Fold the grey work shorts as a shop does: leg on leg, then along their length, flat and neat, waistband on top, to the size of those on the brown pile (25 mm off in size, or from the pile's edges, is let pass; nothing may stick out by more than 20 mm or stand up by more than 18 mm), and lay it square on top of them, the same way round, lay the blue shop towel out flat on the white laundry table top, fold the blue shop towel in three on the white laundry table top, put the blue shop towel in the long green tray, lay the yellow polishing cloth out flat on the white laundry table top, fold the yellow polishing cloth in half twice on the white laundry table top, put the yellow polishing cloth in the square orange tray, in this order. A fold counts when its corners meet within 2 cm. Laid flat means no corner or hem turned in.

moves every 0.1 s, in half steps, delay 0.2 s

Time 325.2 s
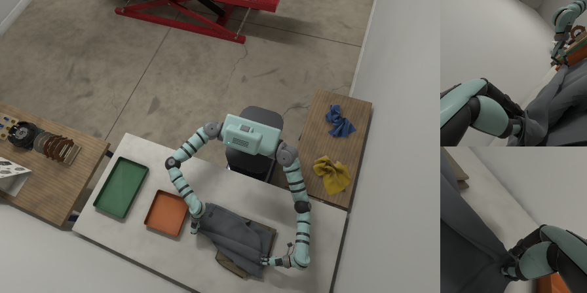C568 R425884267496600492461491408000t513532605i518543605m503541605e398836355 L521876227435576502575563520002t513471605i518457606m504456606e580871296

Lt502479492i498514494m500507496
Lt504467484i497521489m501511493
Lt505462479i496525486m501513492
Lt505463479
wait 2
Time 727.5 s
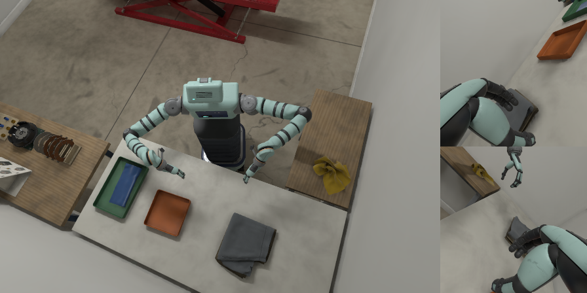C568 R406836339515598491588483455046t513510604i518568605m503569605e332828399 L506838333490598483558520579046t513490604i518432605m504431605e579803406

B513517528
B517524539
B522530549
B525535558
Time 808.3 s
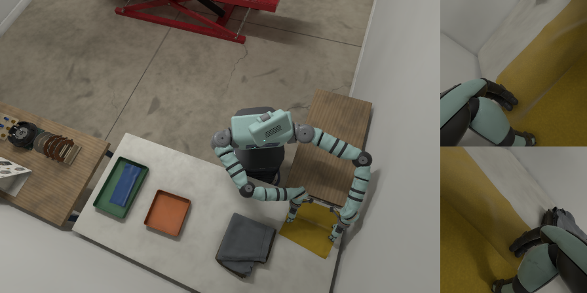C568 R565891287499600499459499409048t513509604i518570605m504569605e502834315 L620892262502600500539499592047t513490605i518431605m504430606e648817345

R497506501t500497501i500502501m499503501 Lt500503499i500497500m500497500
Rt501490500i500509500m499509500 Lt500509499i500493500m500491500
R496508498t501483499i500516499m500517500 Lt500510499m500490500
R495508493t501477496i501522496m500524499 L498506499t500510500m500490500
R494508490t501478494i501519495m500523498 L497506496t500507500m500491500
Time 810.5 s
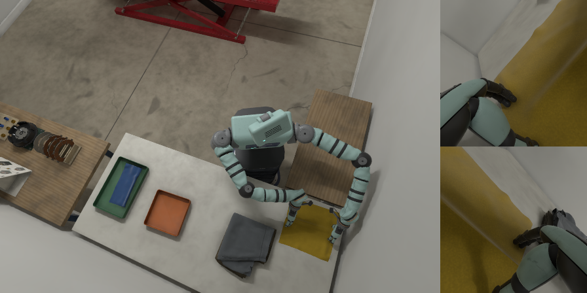C568 R564891283498600499459498409081t513492604i518587605m504591605e502835314 L619892260502600499539500592064t513499604i518424605m503421605e648818344

Lt500499500m500500501
hold
Rm500491502
Lm500501501
hold
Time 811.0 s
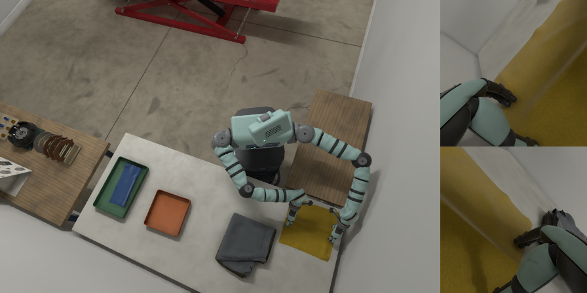C568 R564891283498600498459498409081t513491603i518589604m504590605e502835314 L619892260502600499539500592062t513498604i518424605m503422605e648818344

Rt500502500 Lm501501501
Rm500491502
Lm501502500
Rt501502500m499491503
R498500504 L498498504
R498486504t501502500 L497484505m500502501
R499474502t500498500 L496472503m500502501
R496466503t499496500m500499499 L496464503
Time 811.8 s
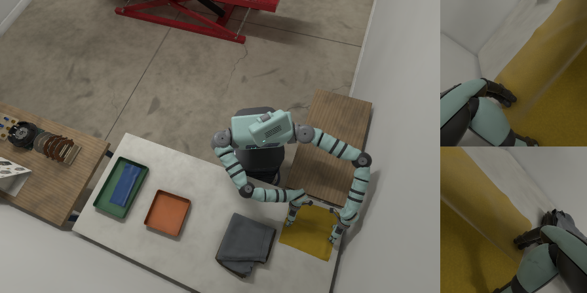C568 R564891283498600499459498409081t513494603i518589604m503587607e502835314 L620892261502600500539499592062t513498604i518424605m504423605e648818344

R495470504m501506498 L496470503m500500499
Rm501508498 L496484503
Rt500499500
hold
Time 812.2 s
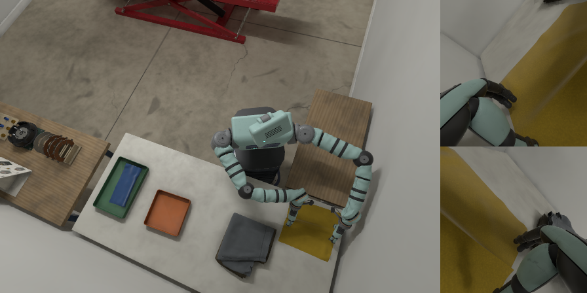C568 R564885283499600500459499409081t513490603i518589604m503585606e500831313 L619886261502600500539499592061t513498604i518424605m504424606e648815346

hold
hold
hold
R495496504 L495498504
hold
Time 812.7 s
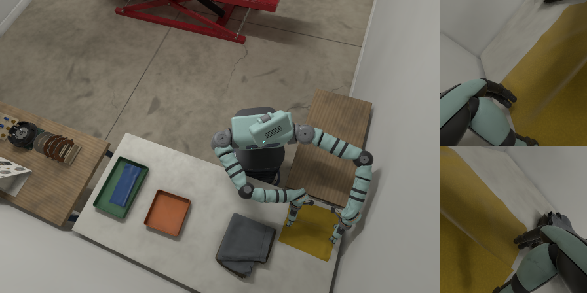C568 R564886283499600500459500409081t513489603i518589604m504589605e501831313 L619886260502600500539499592061t513498604i518424605m504424605e648815346

hold
hold
R500492509500494500500t500510501i500495501m500495500 L497490510t500493500i500506500m500505500
R501488516500486500500t500516501i500489501m500489500 L497484519500502500500
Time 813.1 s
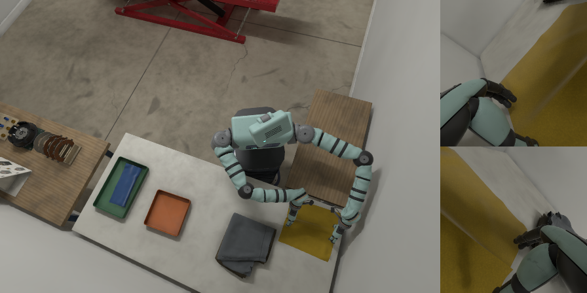C568 R564885283499600500459499409081t513489603i518589604m504589605e500831313 L619886261502600500539499592061t513498604i518424605m504424605e648815346

R501484523498480499500t500515501i500487501m500489500 L498480526500504500500i500505500m500505500e506486514
R505482530498474499500t500511500i500489500m500489500 L498478530498504499500t500496500i500503500m500501500
R507484535500472500500i500496500m500490500 L497480532497504501500t500489500i500507500m500504500
R506488537499474502500i500497500m500495500 L499480533t500500501i500501500m500501500
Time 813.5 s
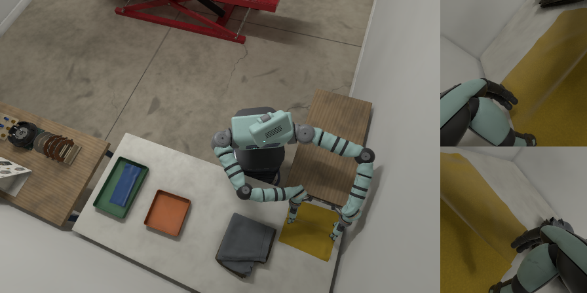C568 R565883287499600499471499404061t513504605i518576606m504579605e498830312 L619883265502600500540499591049t513491604i518430605m504429605e650813349

R504492536499474502500i500501500m500499500 L500482534500504500500t500503500
R502494535500472500500t500507500i500496500m500499500 L499484533500504500500i500497500
R502498535500472500500t500501500i500499500m500498500 L497486532500506500500
R503500533500472500500t500502500m500499500 L497490532500508500500
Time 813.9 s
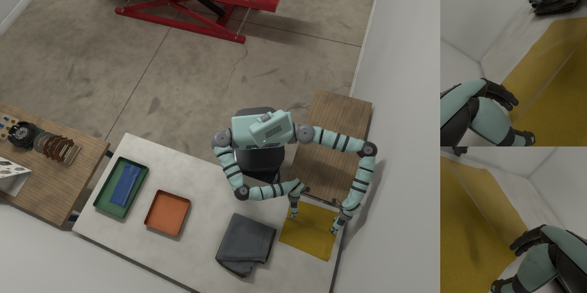C568 R566881294498600498492498400051t513509604i518573606m504572606e495829311 L620880272502600498543500590046t513490605i518432605m504430605e652810355

R505504534500472500500t500497500i500498500m500498500 L500492534502508501500
R505510534501474498500 L503494533502508501500
R503514533503474499500 L502496535500508500500
R501514532502474501500 L502496535500508500500
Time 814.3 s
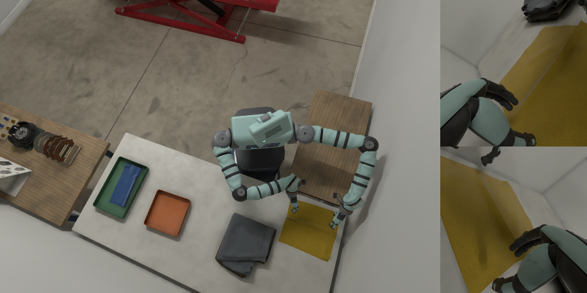C568 R568882301499600497513497401047t513511604i518571606m504570606e493831310 L620878279502600499548500588048t513491604i518431605m504430605e655808362

R501512528500478500500 L501498528500506500500
R501508521500486500500 L500498518500504500500
R499504511500494500500
hold
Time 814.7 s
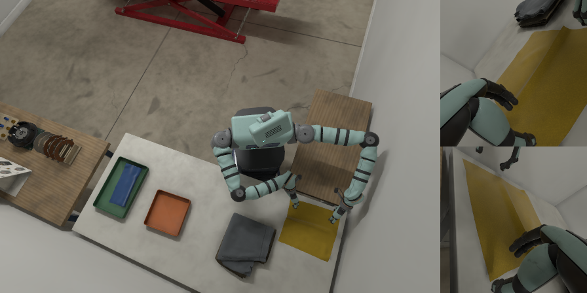C568 R568886307500600498531498405048t513509604i518570606m504570606e490835310 L622878285502600498552501585048t513491604i518431605m504430605e656807367

hold
hold
R496504503
R497512501
R498514499
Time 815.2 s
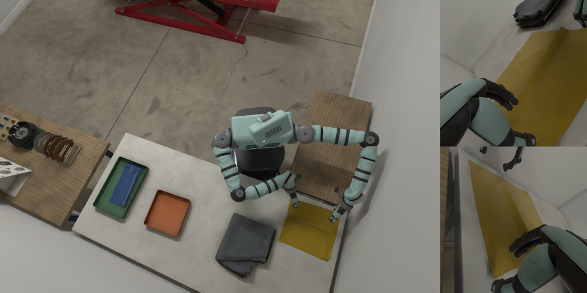C568 R568886308499600498532498405048t513509604i518570606m504570606e490836310 L622878285502600498553501585048t513491604i518431605m504430605e656807368

R498514499
R498516499
R497516501
hold
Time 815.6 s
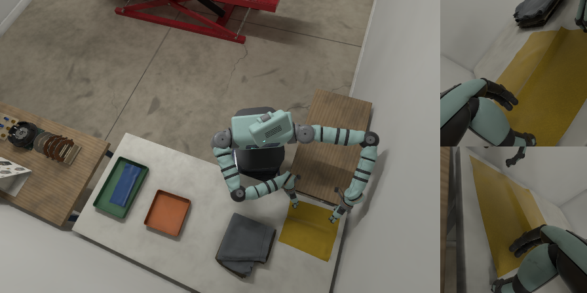C568 R568890308499600498532498405048t513509604i518569606m504570606e490838310 L622878285502600498553501585048t513491604i518431605m504430605e656807368

hold
R497508501
hold
hold
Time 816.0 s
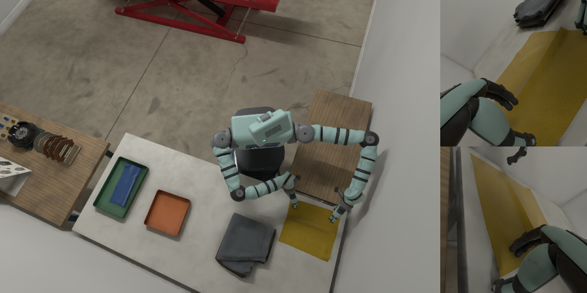C568 R568891307500600498532498405048t513509604i518569606m504569605e490839310 L622878285502600498553501585048t513491604i518431605m504430605e656807368

Rt500503500i500498499m500497500
Rt500505500i500496500m500495500
Ri500495500
Ri500495500m500495500
Rt500505500i500495500m500495500
Ri500495500
Rt500501500i500495500m500496500
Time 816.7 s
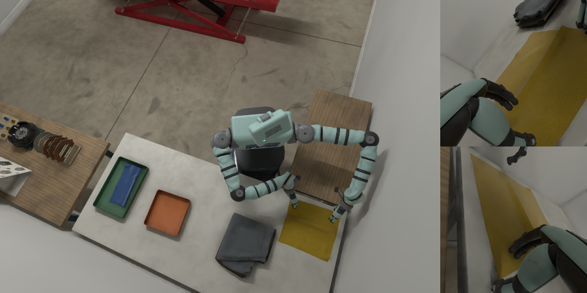C568 R568891307500600498532498405043t513510604i517566605m504565605e490839310 L622878285502600498553501585048t513491604i518431605m504430605e656807368

Ri500495500m500496500
Rt500501500i500495500m500496500
Ri500495500m500496500
Ri500495500m500496500
Ri500495500m500496500
Ri500495500m500496500
Ri500495500m500495500
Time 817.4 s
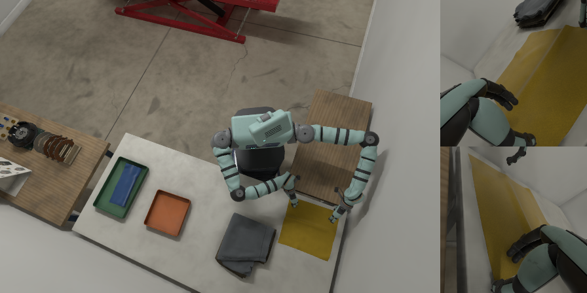C568 R568891307500600497532497405036t513509604i517558605m504556605e490839310 L622878285502600498553501585048t513491604i518431605m504430605e656807368

Ri500495500m500495500
Ri500495500m500495500
Ri500495500m500495500
Ri500495500m500495500
Ri500495500m500495500
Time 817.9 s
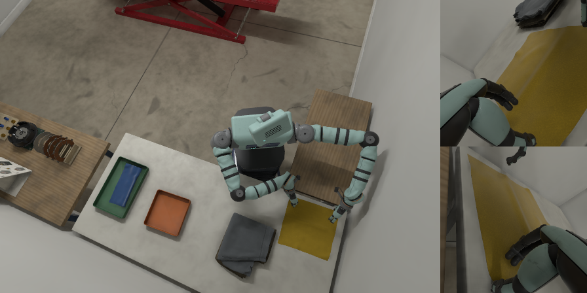C568 R568891307500600497532497405031t513509604i517553605m504551605e490839310 L622878285502600498553501585048t513491604i518431605m504430605e656807368

Ri500495500m500495500
Ri501495500m500495500
Ri501495500m500495500
Ri500495499m500495500
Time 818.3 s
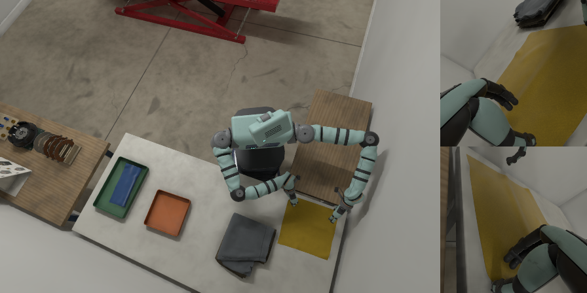C568 R568891307500600497532497405025t513509604i517547605m504546605e490839310 L622878285502600498553501585048t513491604i518431605m504430605e656807368

Ri500496499m500496500
Rt500511500i499497499m500499500
Rt501525496i499490496m500496498
Rt503537489i498482490m500492495
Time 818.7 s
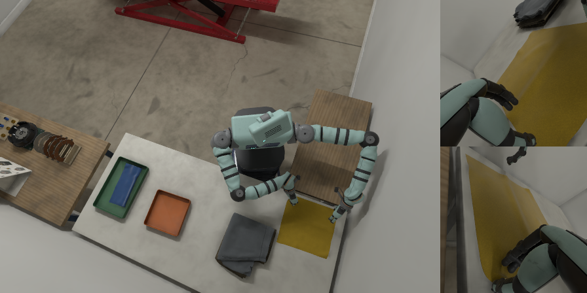C568 R568891307500600498532498405017t513510604i518540605m504539605e490839310 L622878285502600498553501585048t513491604i518431605m504430605e656807368

Rt504540486i497481488m501489494
Rt504531487i497485490
R498506499
hold
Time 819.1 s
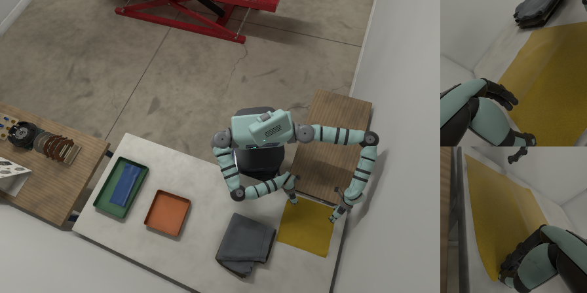C568 R568891308499600498532499405000t513524603i517533602m504534602e490839310 L622878285502600498553501585048t513491604i518431605m504430605e656807368

Rt504531486
Rm501493496
Rt504531486i497484489 L501500503500502500500
L505506507498504499500
L511512513497506496500
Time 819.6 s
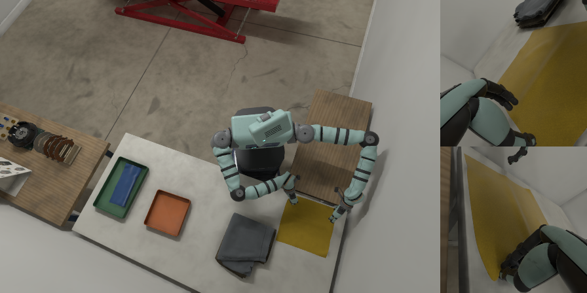C568 R568891308500600498532498405000t513526603i517533602m504534603e490839310 L622878285502600498553501585048t513491604i518431605m504430605e656807368

L516518517496508495500
L521524520494510495500
R498506499500500500500 L523524521493512492500
L519522519495512493500
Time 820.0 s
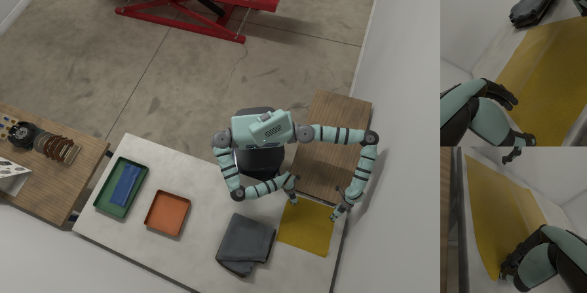C568 R568891308500600498532498405000t513526603i517533602m504534603e490839310 L624881288503600496556502583048t513491604i518431605m504430605e657807369

L515516515496508495500
L511510508497504496500
hold
L499498502500502500500
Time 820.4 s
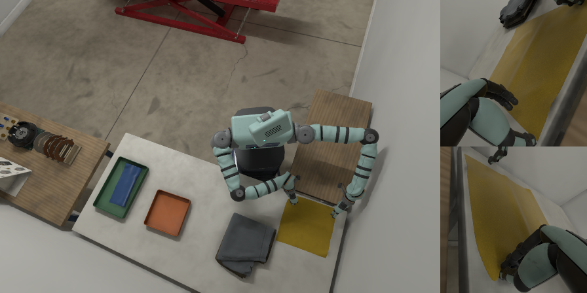C568 R568891308500600498532499405000t512526603i517533602m504534603e490839310 L629887291507599491563503578048t513491604i518431605m504430605e657808372

hold
L500498500
hold
hold
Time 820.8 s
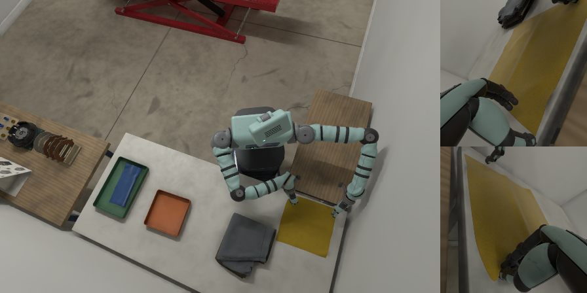C568 R568891308500600498532499405000t512526603i517533602m504534603e490839310 L630887292508599490564503577048t513491604i518431605m504430605e658808373

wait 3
L498498499
hold
hold
L498504499
L496512498
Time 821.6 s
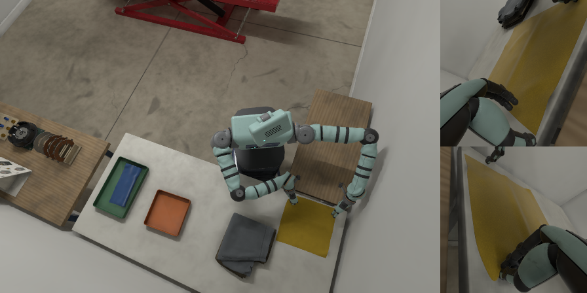C568 R568891308500600498532499405000t512526603i517533602m504534603e490839310 L630888292508599490564503577048t513491604i518431605m504430605e658808372

L498516499
L498516499
L498516499501500498500
L499512497
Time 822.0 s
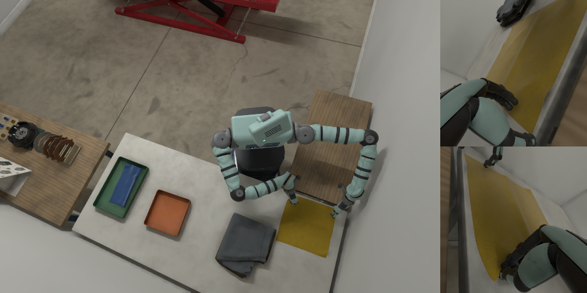C568 R568891308500600498532499405000t513526603i517533602m504534603e490839310 L630891291508599490564503577048t513491604i518431605m504430605e658810371

L498506499
hold
hold
Lt500498500i500501501m499501500
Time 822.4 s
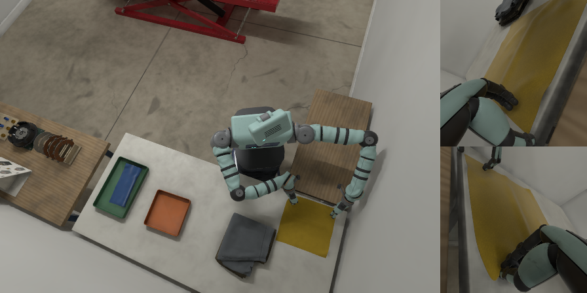C568 R568891308500600498532498405000t513526603i517534602m504534603e490839310 L630892291508599490564503577048t513491604i518431605m504430605e657811370

L500506500t500494500i500505500m499505500
Lm500505500
Lt500495500i500505500m500505500
Lt500499500m500505500
Lm500505500
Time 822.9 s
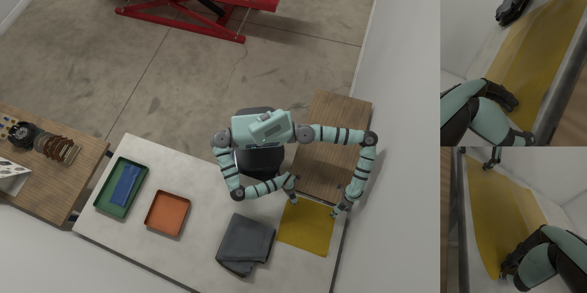C568 R568891308500600498532498405000t513526603i517534602m504534603e490839310 L630892291508599490564503577043t513489604i518433605m503434605e657811370

Lm500505500
Li500505500m500505500
Lm500505500
Li500500501m500505500
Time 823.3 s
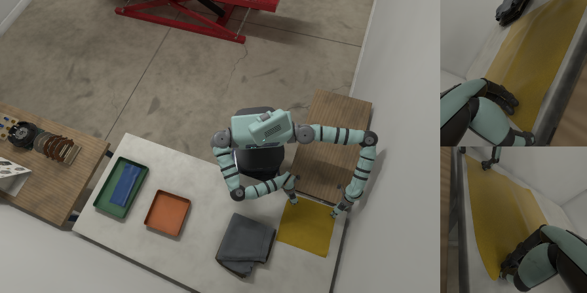C568 R568891308500600498532498405000t513526603i517534602m504534603e490839310 L630892291508599490564503577040t513489604i518433605m503440605e657811370

Lt500499500m500505500
Lm500505500
Lm500505500
Lm500505500
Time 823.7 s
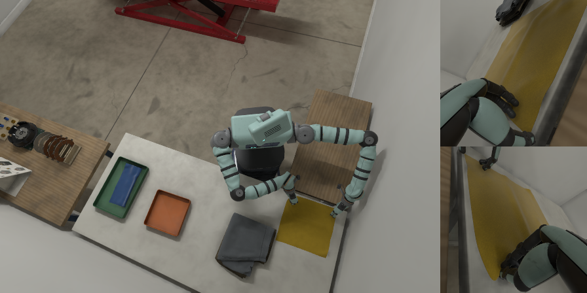C568 R568891308500600498532498405000t513526603i517534602m504534603e490839310 L630892291508599490564503577036t513489604i518433606m503446605e657811370

Lm500505500
Lm500505500
Lm500505500
Lm500505500
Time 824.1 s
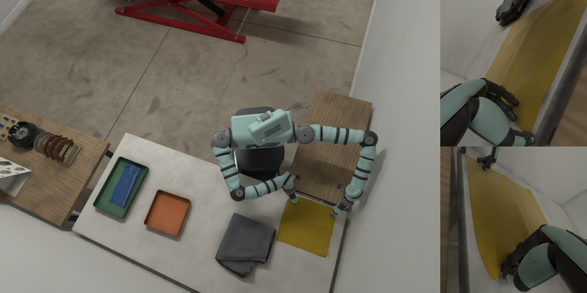C568 R568891308500600498532498405000t513526603i517534602m504534603e490839310 L630892291508599490564503577033t513489604i518433606m503452605e657811370

Lm500505500
Lm500506500
Lt500490499i500506499m500502498
Li500506499m500502498
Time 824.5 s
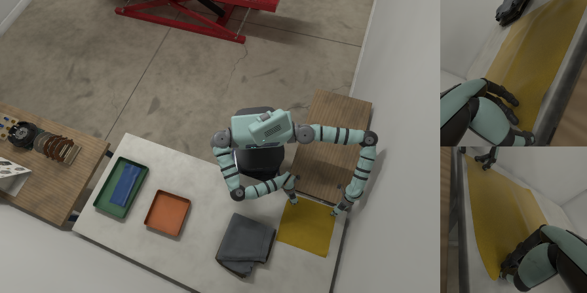C568 R568891308500600498532498405000t513526603i517534602m504534603e490839310 L630892291508599490564503577030t513489604i518433606m503458606e657811370

Lt500488499i500507499
Lt500488499m500501500
Lt500487498i500506499m501502499
Lt501486498i500506499m501503499
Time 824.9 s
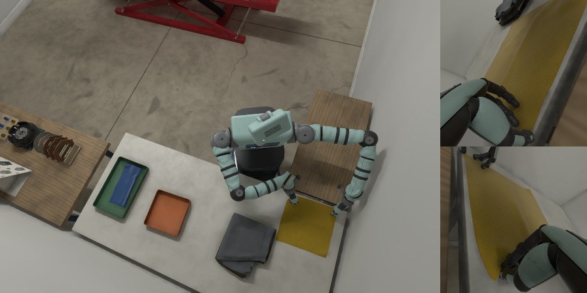C568 R568891308500600498532498405000t513526603i517534602m504534603e490839310 L630892291508599490564502577025t513486604i518437605m503461604e657811370

Lt501485497i500506499m500503499
Lt501484497i500505499m500503499
Lt501483497i500505500m500503500
Lt501482496i500505499m500503499
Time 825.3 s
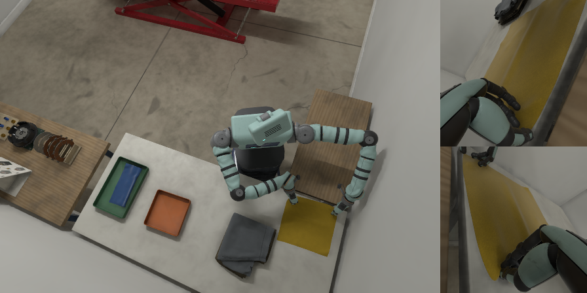C568 R568891308500600498532498405000t512526603i517534602m504534603e490839310 L631892291509599491564501577018t513484604i518443604m504464603e657811370

Lt501480495i500505499
Lt501479495i500505499m500502499
Lt501478495i500504499
Lt501477494i500505499
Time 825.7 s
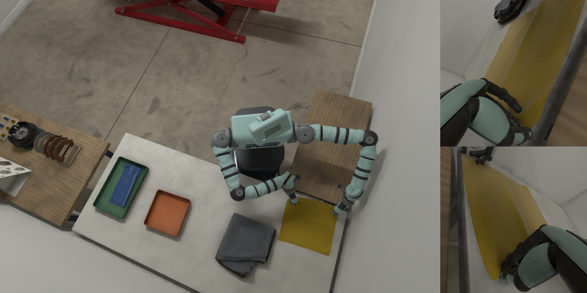C568 R568891308500600498532498405000t512526603i517534602m504534603e490839310 L631892292509599491564501577012t513482604i518448603m504467602e657811370

Lt501476493i500505499
Lt502475492m500501499
Lt502474492i499504499
Lt502480493i499504499m500502499
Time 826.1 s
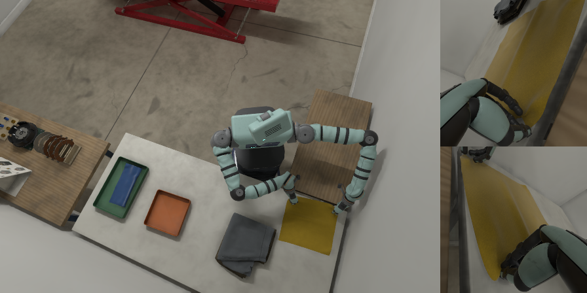C568 R568891308500600498532498405000t512527603i517534602m504534603e490839310 L631892292510599491564500577005t513479604i518454602m504468602e657810370

Li500503499
Lt501487494i500504498
R497504501 L497500501t501486493i500506498m500503498
R496496500498502499500t505530486 L496492500499496502500t501485493
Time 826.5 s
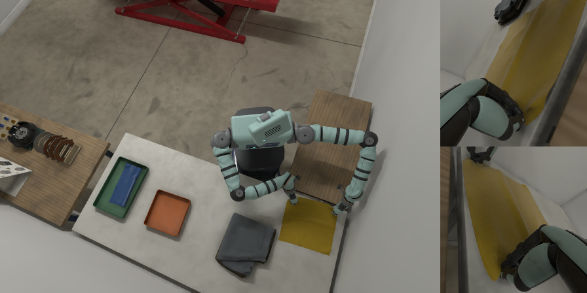C568 R568891307500600498532499405000t512527603i517533602m504534603e490839310 L630893291509599491564502577000t514464601i517456601m504468602e657811369

R496486500496504498500 L496484500501494503500t502485492i499507497
R497474501495504497500 L496474500498494504500t502484492i499510496m500503498
R498468504494506499500 L495466502498492504500t498506505i500497503m499494504
R499466506494506499500 L492464503500490504500t498505505
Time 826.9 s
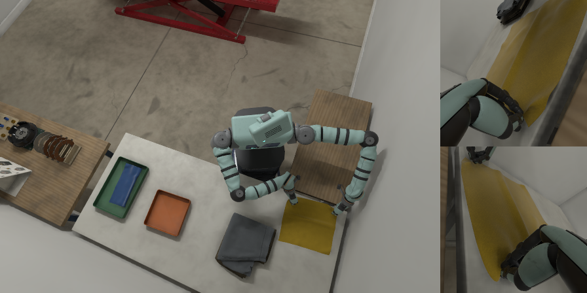C568 R568891307500600497531497405000t512528603i517534602m504534603e490838310 L630891290508599491562502578000t514461600i517455603m504469601e657810370

R499470506496506498500 L491468500498492504500t498503503i501501501
R497478501498504499500 L492476498498494504500t499498501i501505500
R498484499498502499500 L494484499t499500501i500506500m500493501
R498492499498502499500 Lt499499499m500495500
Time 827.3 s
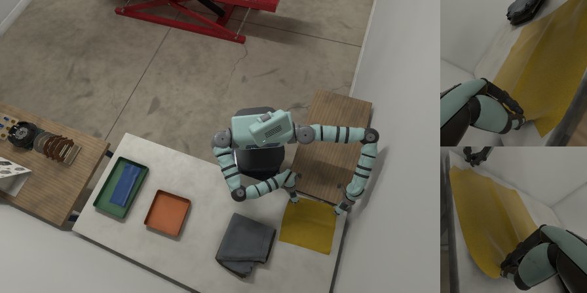C568 R568884308501600493527493404000t512529603i517534602m504534603e491835310 L629885290505599490557505582000t514463604i517452605m504465604e657807373

Lt499497499i499504498
Lt500489496i499508496m500500499
Lt503473485i498519489m501506496
Lt503473484m501507496
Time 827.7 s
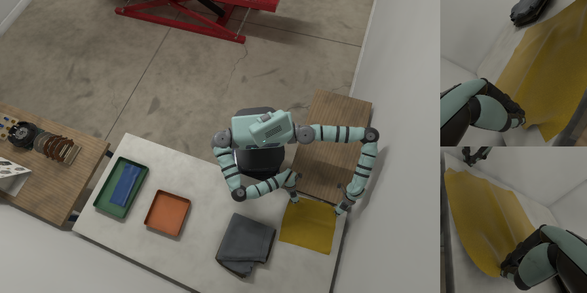C568 R568882307501600492526492404000t512529603i517534602m504534603e491833310 L628883290504599490556506583000t514463604i518455606m504461604e657807374

Lt504471481i498522487m500508495
R498486499 L496492503500498500500t503478487i497517491m499504497
R497472494496498498500 L495482504499498502500t502501499i499501498m500490502
R498454487495498497500 L495470504t502522503i501482501m500476503
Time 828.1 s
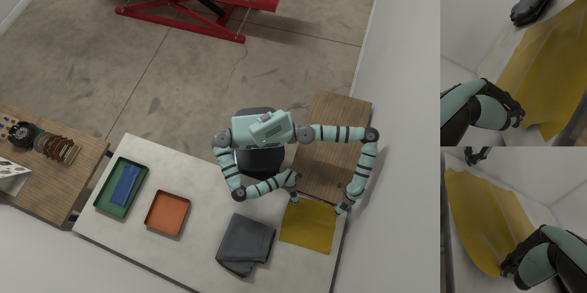C568 R568882307501600492526492404000t512529603i517534602m504534603e491833310 L628883290504599490556506583000t512456602i519456605m503463603e657807374

R498438486494498499500 L495462504498500504500t501532503i499478501m499472503
R496430482492496498500 L496458503497498505500m501482502
R494430481492496498500 L495456502t499517500i499490500m501490500
R492430480493496496500 L494458503498498504500
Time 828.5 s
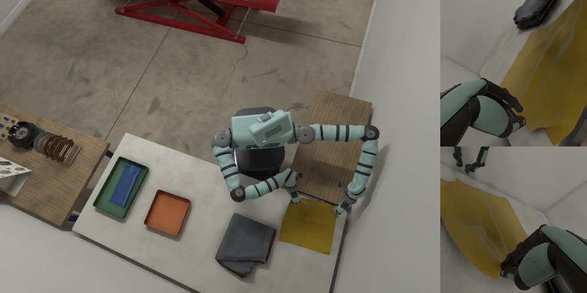C568 R568873304502599489527489404000t512529603i517534602m504534603e490828309 L628878290502599489555508583016t513472604i519443605m503443605e657805376

R492426485493496496500 L495460504497498505500
R491426486492496498500i497484489 L495464506498498504500
R491428486492496498500t505528486 L496464507498498504500
R489430490492498498500 L495466506496500503500
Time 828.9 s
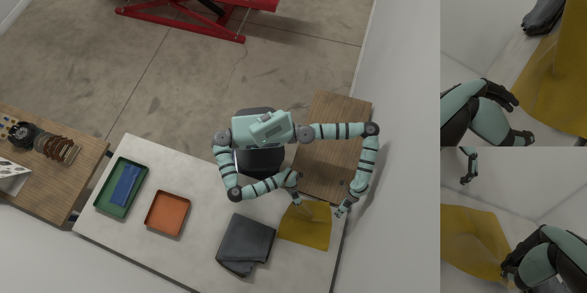C568 R567858300505599483530483406000t512529603i517534602m504534603e487819307 L627869291499599488553511584043t513488604i518433605m503433605e657803380

R486430493493498496500 L492468507498502504500
R486430493493496496500 L492468507498502504500
R485426490493498496500 L492468507498502504500
R483426489493498496500 L491470509498502504500
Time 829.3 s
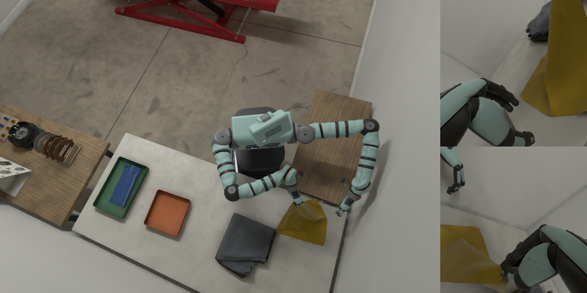C568 R565842297507597478532477408000t512529603i517534602m504534603e483811307 L626862292497599486553514584043t512489604i518433605m504433605e657801383

R481428493492498498500 L491472509498502504500
R479428493492498498500 L489472508498502504500
R477432492493498496500 L489472508498502504500
R476436494493498496500 L491472509496502503500
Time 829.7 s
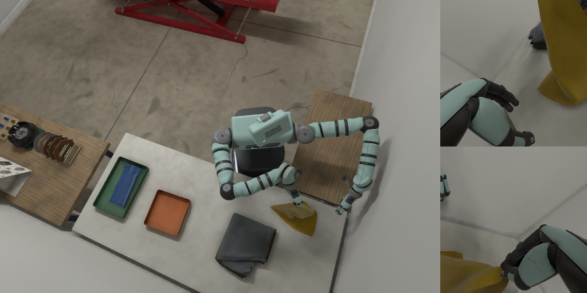C568 R562826294509596473534471410000t512529603i517534602m504534603e479803308 L625856293494599485553516583043t512489604i518433605m504433605e656799386

R473440495495498497500 L489472508496502503500
R469442499495498497500 L487472507498502504500
R463442501496498498500 L487472507498502504500
R457444505498498499500 L487472507496502503500
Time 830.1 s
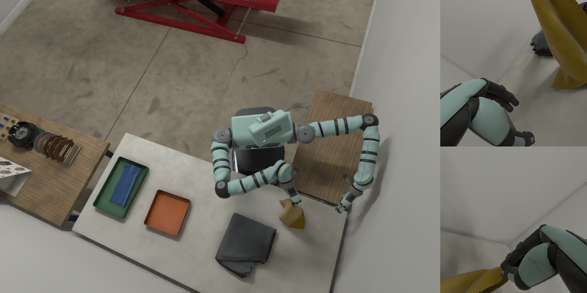C568 R557812292512594468535466413000t512529603i517534602m504534603e473796309 L623850294491598483554519582043t512489604i518433605m504433605e656798389

R450448510497498501500 L487470507496502503500
R443448513498498499500e454488505 L486470506496502503500
R439450513498496499500 L487472504e502502501
R446460512498498499500 L489476503497500501500
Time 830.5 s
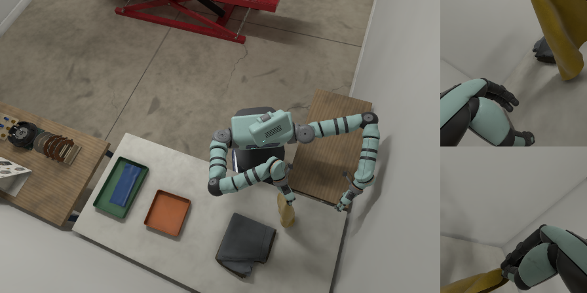C568 R548801293513593466536464414000t512530603i517534602m504534603e465791311 L621845296489598481555522581043t512489604i518433605m504433605e656797391

R459474510 L492484503
R476482508 L496488503499502502500
R491492504500500500500
hold
